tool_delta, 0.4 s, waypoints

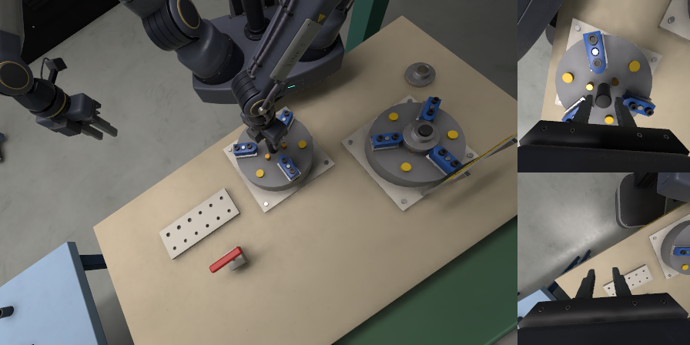R -483 471 273, 1 100 0, 99 -1 13, 32. L -86 617 286, 0 100 1, 74 0 -67, 40. Base. Camera 763, -18 94 29, 98 19 0

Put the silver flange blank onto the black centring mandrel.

R500500500 L529549463500500498536 B500500500
